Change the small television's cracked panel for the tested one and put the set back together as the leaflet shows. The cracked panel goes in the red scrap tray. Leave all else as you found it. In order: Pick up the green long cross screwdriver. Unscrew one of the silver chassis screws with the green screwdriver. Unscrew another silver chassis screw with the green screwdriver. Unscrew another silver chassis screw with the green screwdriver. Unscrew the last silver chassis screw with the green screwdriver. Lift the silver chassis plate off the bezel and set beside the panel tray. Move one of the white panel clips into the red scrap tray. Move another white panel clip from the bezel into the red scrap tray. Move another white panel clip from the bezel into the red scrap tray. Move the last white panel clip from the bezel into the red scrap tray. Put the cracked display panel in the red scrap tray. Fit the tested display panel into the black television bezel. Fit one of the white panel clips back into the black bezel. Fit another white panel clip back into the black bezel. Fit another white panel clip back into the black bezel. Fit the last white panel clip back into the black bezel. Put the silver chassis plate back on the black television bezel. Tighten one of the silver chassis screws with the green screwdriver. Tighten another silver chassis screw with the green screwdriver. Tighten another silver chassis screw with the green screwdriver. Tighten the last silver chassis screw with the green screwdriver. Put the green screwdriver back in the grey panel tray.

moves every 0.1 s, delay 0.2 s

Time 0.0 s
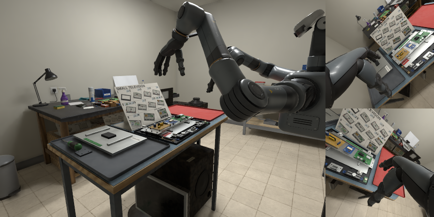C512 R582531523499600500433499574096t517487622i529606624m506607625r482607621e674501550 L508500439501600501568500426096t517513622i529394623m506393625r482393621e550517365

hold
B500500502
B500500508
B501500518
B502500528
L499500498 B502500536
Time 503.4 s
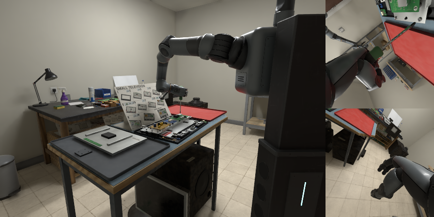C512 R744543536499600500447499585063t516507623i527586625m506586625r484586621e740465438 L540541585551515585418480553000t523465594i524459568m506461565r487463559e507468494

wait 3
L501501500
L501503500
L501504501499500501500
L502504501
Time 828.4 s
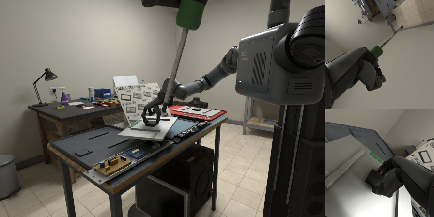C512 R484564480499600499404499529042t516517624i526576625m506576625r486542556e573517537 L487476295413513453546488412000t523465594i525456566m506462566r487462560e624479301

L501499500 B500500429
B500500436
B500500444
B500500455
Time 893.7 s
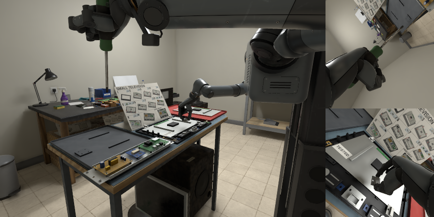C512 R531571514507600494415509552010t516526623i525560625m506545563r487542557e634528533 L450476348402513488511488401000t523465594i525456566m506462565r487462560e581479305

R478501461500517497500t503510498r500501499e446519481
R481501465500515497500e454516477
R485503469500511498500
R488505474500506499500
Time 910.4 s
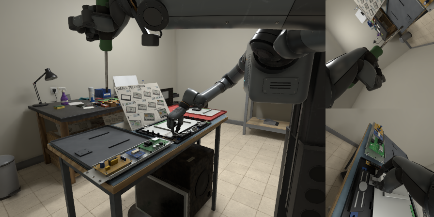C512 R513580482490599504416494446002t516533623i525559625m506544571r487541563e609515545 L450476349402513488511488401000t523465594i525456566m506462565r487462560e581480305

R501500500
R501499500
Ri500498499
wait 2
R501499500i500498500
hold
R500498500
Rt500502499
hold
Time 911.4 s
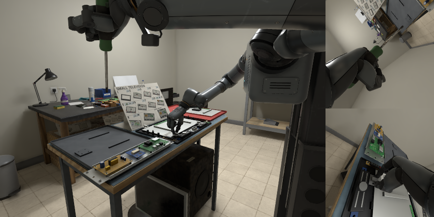C512 R514580482490599504416494446001t517534623i525559625m506544571r487541563e609515545 L450476348402513488511488401000t523464594i525456566m506462565r487462560e581480305

hold
Rt500501500
R500498501t500499500i500499500
R500495501t500498500i500501500
R501493502t500497500i500502500
R502490504t500496500i500505500m500500501r500500501
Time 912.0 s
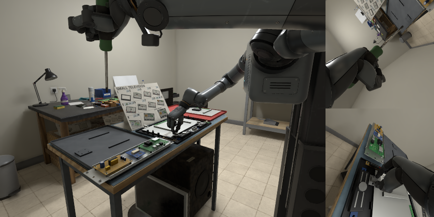C512 R513579482490599503416494446000t516534623i524558625m506544571r487541563e609514545 L450476348402513488511488401000t523465594i525456566m506462565r487462560e581480305

R503488507t500497501m500500502r500500502
R506489513m500500503r500500503
R510491520
R518494529i500501500m500500502r500500502
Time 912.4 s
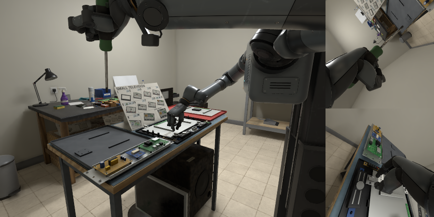C512 R514575484490599504416494446006t516531623i525561625m506544572r487541564e610511547 L450476348402513488511488401000t523465594i525456566m506462565r487462560e581480305

R525496537500499500500e527458509
R529498541e528451507
R529499541
R529499539
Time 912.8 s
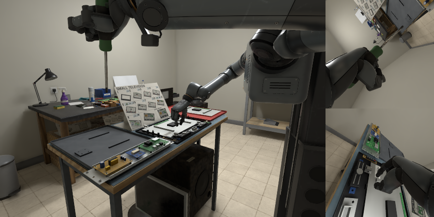C512 R521572496490599504416493446007t516530624i525563625m506544575r487541566e619498550 L450476348402513488511488401000t523465594i525456566m506462565r487462560e581480305

R529500538500499499500
R531502536
R532502535
R528503528
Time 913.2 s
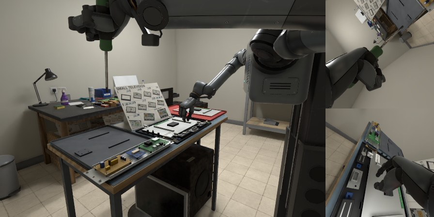C512 R534572513490599503417494445007t516530624i525563625m506544575r487541566e630477550 L450476349402513488511488401000t523465594i525456566m506462565r487462560e581480305

R521503521
R519504517
R519504516
R518505516
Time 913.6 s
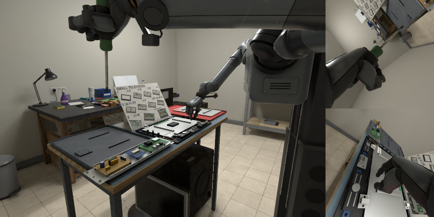C512 R546573526490599503417493445007t516530624i525563625m506544575r487541566e634465547 L450475348402513488511488401000t523465594i525456566m506462565r487462560e581480305

R515506514
R510507509
R506508505
R503508503
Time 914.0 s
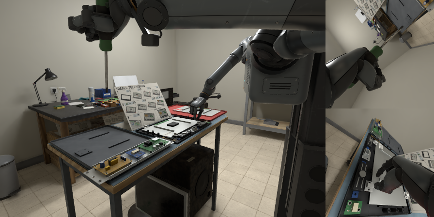C512 R554575533490599504417493445007t516530624i525563625m506544575r487541566e635461545 L450476348402513488511488401000t523465594i525456566m506462565r487462560e581480305

R503507503
R503507502
R502506501
R501504500
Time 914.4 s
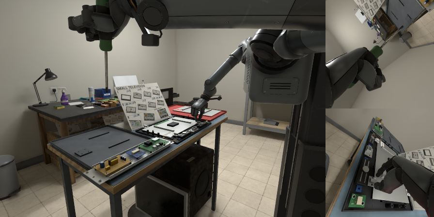C512 R555578535490599503417494445007t516530624i525563625m506544575r487541566e634463546 L450476348402513488511488401000t523465594i525456566m506462565r487462560e581480305

R500503500
hold
hold
hold
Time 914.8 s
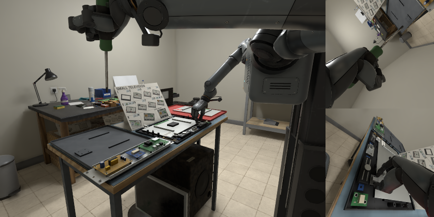C512 R556580535490599503417494445007t516530624i525563625m506544575r487541566e634464546 L450476348402513488511488401000t523465594i525456566m506462565r487462560e581480305

R499501501
R497501502
hold
hold
Rt501500500
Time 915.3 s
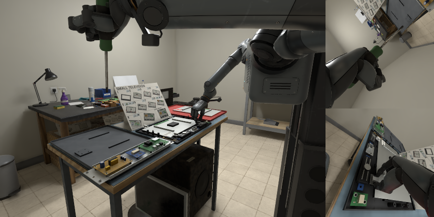C512 R555581535490599503417494445007t516530624i525563625m506544575r487541566e634465547 L450476348402513488511488401000t523465594i525456566m506462565r487462560e581480305

hold
Rt501504500i500498500
Rt500506500i500496500
Ri500496500
Rt500506500i500501500
Rt500502499i500498499
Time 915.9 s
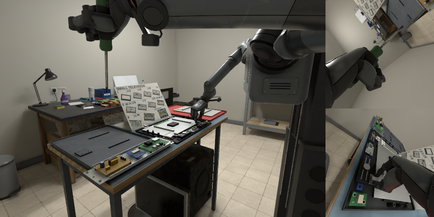C512 R555581535490599503417494445004t517533624i525562625m506544575r487541566e634465547 L450476348402513488511488401000t523465594i525456566m506462565r487462560e581480305

Rt500504499i499496499m500500499r500500499
Rm500500498r500500498
Rm500500497
Rr500500498
R500501500m500500498
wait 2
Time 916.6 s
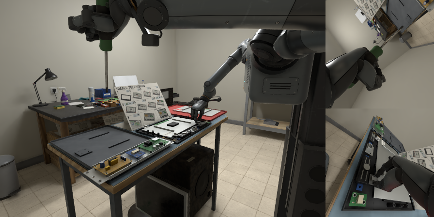C512 R555581535490599503417494445003t517533624i525562625m506544572r487541564e634465547 L450476348402513488511488401000t523464594i525456566m506462565r487462560e581480305

hold
hold
hold
R500501499
hold
R500500500
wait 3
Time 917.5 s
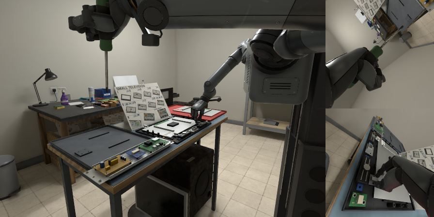C512 R555580535490599503417494445003t516533624i525561625m506544571r487541564e634465547 L450476348402513488511488401000t523465594i525456566m506462565r487462560e581480305

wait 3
R500499501
hold
R500500500r500500499
hold
R499500499
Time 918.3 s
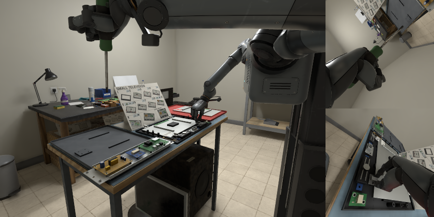C512 R555580535490599503417494445001t516534624i525560625m506544571r487541564e634465547 L450476349402513488511488401000t523465594i525456566m506462565r487462560e581480305

hold
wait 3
R500500500
hold
hold
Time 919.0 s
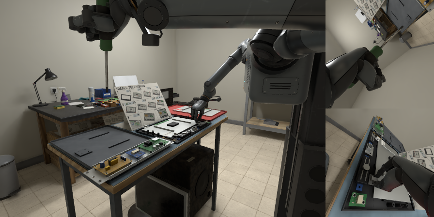C512 R555580535490599503417494445002t516534624i525559625m506544571r487541563e634465547 L450475349402513488511488401000t523464594i525456566m506462565r487462560e581480305

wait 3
R500499500
hold
R500498500
Rt501503499
R499499500t501504499i500497499
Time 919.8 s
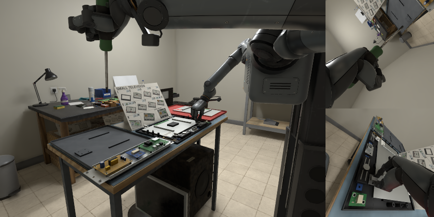C512 R555580535490599503417494445001t516534624i525559625m506544571r487541563e634465547 L450476349402513488511488401000t523464594i525456566m506462565r487462560e581480305

hold
hold
R500496499t500503499
R500492499t500501500i500499500
R499489498t500499500i500501500
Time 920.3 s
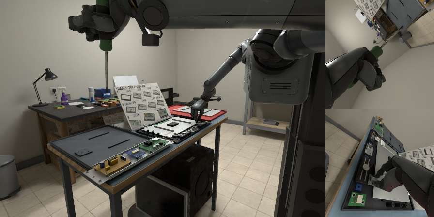C512 R555580535490599503417494445000t516535624i525559625m506544571r487541563e634464547 L450476348402513488511488401000t523464594i525456566m506462565r487462560e581480305

R498487497t500494501i500505501m500500501r500500501
R493484493t500489500i501511501m500500502r500500502
R489483488t500488500i501511501m500500503r500500503
R485486483
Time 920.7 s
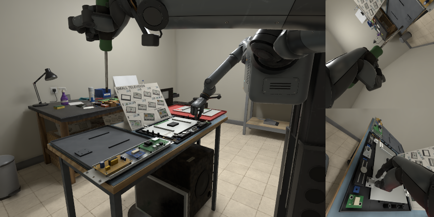C512 R554575534490599503417494445001t516534624i525559624m506544571r487541563e635461545 L450476348402513488511488401000t523464594i525456566m506462565r487462560e581480305

R481488480500501500500i500503500m500500502r500500502
R481491479500502500500
R484495481500503501500
R487498483499503501500
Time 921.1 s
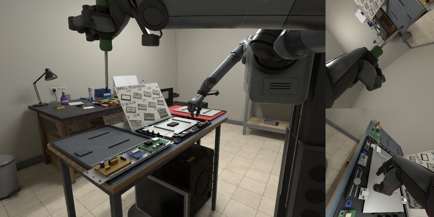C512 R548569528491600504417494445017t516523624i526569625m506544574r487541566e635461545 L450476348402513488511488401000t523464594i525456566m506462565r487462560e581480305

R488499482499503501500
R483499478500503501500
R478500470500504500500
R473499466499506500500
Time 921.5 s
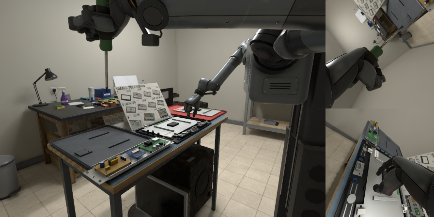C512 R541567520491600504414494449018t516523624i526569625m506544575r487540567e634466547 L450476348402513488511488401000t523464594i525456566m506462565r487462560e581480305

R471497466499506500500
R472497466500505500500
R473497466500505501500
R473497465499505501500
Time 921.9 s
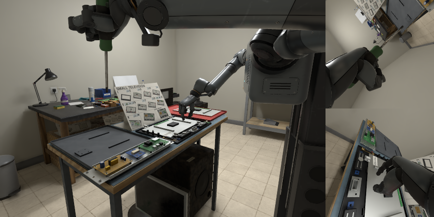C512 R531567505492600504411494455018t516523624i526569625m506544575r487540567e628482551 L450476348402513488511488401000t523464594i525456566m506462565r487462560e581480305

R474498463499505500500
R474499463500506500500
R475499464500506500500
R476499466500509500500
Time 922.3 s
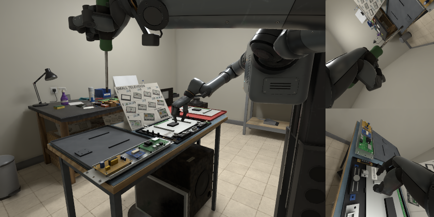C512 R519566490492600503408494463018t516523624i526569625m506544575r487540567e616502550 L450475349402513488511488401000t523464594i525456566m506462565r487462560e581480305

R477499467499513500500
R477498467499515500500e462529473
R477497468499516500500
R478499468499516500500
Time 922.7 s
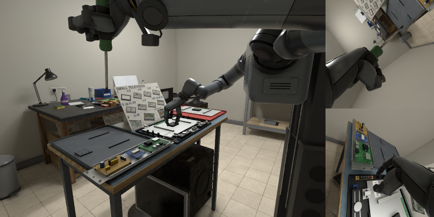C512 R508566475493600504403494476018t516523624i526569625m506544575r487540567e600519542 L450476348402513488511488401000t523464594i525456566m506462565r487462560e581480305

R479500468499515500500
R479499469499515500500
R478499470499516500500e467510464
R477500470499516500500e467506462
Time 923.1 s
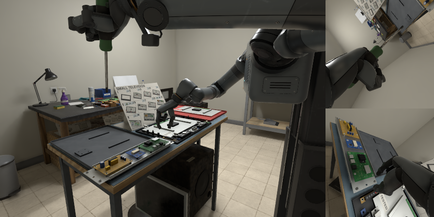C512 R498565460495600503400495500018t516523624i526569625m506544575r487540567e584529527 L450476348402513488511488401000t523464594i525456566m506462565r487462560e581479305

R477501469499515499500e470504459
R477501469498515500500e473502457
R478501471498516500500e476499458
R478500470499516500500e476495456
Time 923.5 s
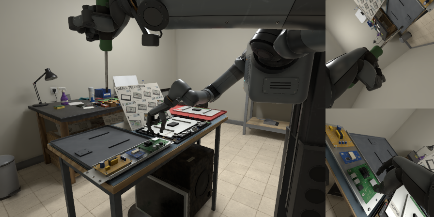C512 R488566447497600503403497524018t516523624i526569625m506544575r487540567e569532510 L450476348402513488511488401000t523464594i525456566m506462565r487462560e581479305

R478496468499516500500
R480496469499515500500
R482498472499513500500e480480462
R486499478499511500500e481476474
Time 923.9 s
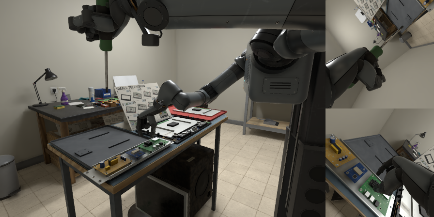C512 R478565433498600501412498547018t516523624i526569625m506544575r487540567e559530490 L450476349402513488511488401000t523464594i525456566m506462565r487462560e581480305

R489499485499508500500e485479482
R493500492499504500500e492487490
hold
R500499501500500501500
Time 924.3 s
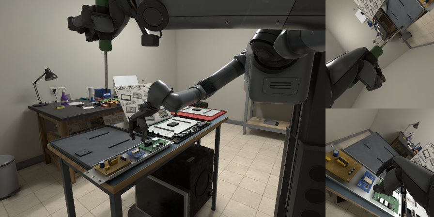C512 R472565423499600500421499562018t516523624i526569625m506544575r487540567e551521477 L450476348402513488511488401000t523464594i525456566m506462565r487462560e581480305

hold
hold
Rt500497500i501506500m500500502
Rt500481501i502524498m500504514r500500509
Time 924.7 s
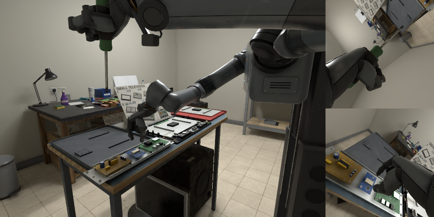C512 R471565423499600500422499563018t516523624i526569625m506544575r487540567e550520476 L450476348402513488511488401000t523464594i525456566m506462565r487462560e581479305

Rt500459495i504541493m500533536r499515534
R501500500t500448485i505547486m500565536r496556547
Rt501460484i504538483m500579518r493585529
R500500500t501477485i503523486m500556500r494571507
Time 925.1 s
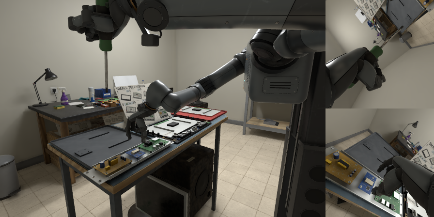C512 R471565423499600500422499563048t516506625i528591624m506549591r487541578e550520476 L450476348402513488511488401000t523464594i525456566m506462565r487462560e581480305

Rt501491492r496538492
Rm500511495r498515492
Rt500503502i500499501m500503500r500505499
R500503499499500499500t500507507i499493506m500498503r500499503
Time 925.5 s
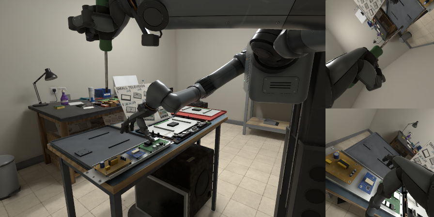C512 R471565423499600500422499563096t517465608i532629607m506625610r480622609e550520476 L450476348402513488511488401000t523464594i525456566m506462565r487462560e581480305

R499507498t500510509i499489510m500491508r501493506e498496498
R498512497499500498500t499506506i500496503m500497502r501494505e496493498
R498516496498500497500t500499499i500499501m500499501r500497502e495493498
R497518495497500497500t500501500i500497502m500497502r500497502e495493496
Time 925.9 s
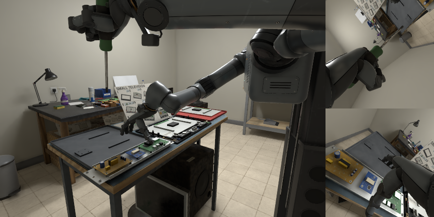C512 R471566422500600499422500563096t517470613i531624611m506625613r480625610e550520475 L450476348402513488511488401000t523464594i525456566m506462565r487462560e581479305

R496518495498500498500t500506503i500494504m500497502e496492494
R498515496498501499500t500499500i500499501m500500501r500500501e497493494
R499512497t500502501i500499501m500500501r500499501e498496496
R499510500t500507503i500494502m500496501e499497498
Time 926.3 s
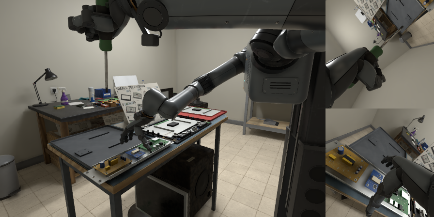C512 R469574420504600497422505563096t517473615i531620615m506621615r481620613e548516473 L450476348402513488511488401000t523464594i525456566m506462565r487462560e581480305

R499509501t500501501i500499501m500497502e499498499
R499509501t500504502i500496502m500497501e499498499
R500510501t499509504i500494503m500497501e499498499
R501508500t500497498i500501499m500501500e499498499
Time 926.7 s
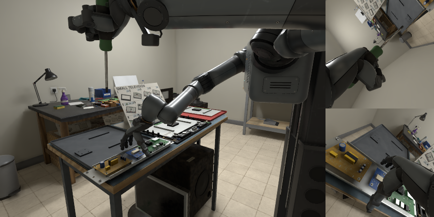C512 R469579419504600495423506563096t517478618i530616617m506619616r481619613e547515472 L450476348402513488511488401000t523464594i525456566m506462565r487462560e581479305

R501507500t500493496i500504498r500498501e499498498
R501507499t500492496r500500499e499497498
R500505500t500497498r500501500e498496498
R500503500e499498499
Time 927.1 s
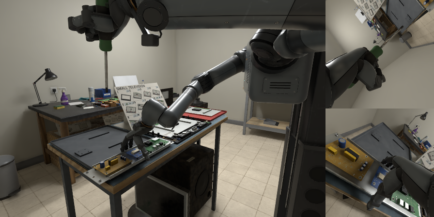C512 R469583419504600495423506563096t517477617i530617616m506619617r481619614e547514471 L450476348402513488511488401000t523464594i525456566m506462565r487462560e581479305

hold
hold
R501499500t500501500i500498501m500498501r500497501
R502499499t500505502i500499501m500494504r501493504e497495502
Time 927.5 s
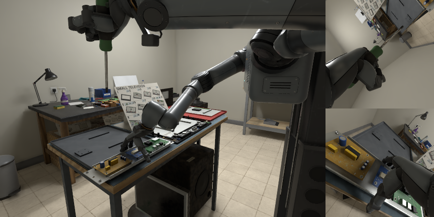C512 R469585419504600495423506563096t517475616i531619615m506620617r481620614e547513471 L450476348402513488511488401000t523465594i525456566m506462565r487462560e581480305

R502499499e496493502
R502499499t500504502m500494503e497494501
Rm500493503r500501499
Ri500499500m500493504
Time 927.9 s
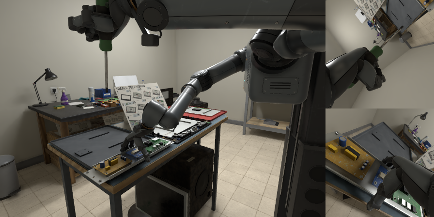C512 R469584419504600496423506563096t517480618i531619616m506617620r481615616e546511471 L450476349402513488511488401000t523465594i525456566m506462565r487462560e581480305

hold
Rm500492503
Rm500490503
Rt500495498
